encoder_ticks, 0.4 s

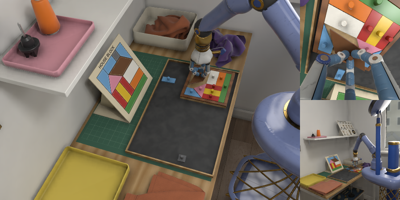R joints 4 40 -9 104 9 38 -115, 517 -89 79, 0 0 -100, -11 99 0, 7, tips 0 -10 146, 10 6 146, -11 7 146. Torso joints 529. Base. Camera 134 822 1092, 38 -51 -77, -85 -52 -8
2095,2499,1945,3226,2155,2477,742,7,0,-10,146,10,6,146,-11,7,146,529,0,0,2048

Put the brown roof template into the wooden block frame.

2132,2503,1968,3217,2130,2476,660,0,0,1,140,-6,-3,137,5,-2,137,529,0,0,2048
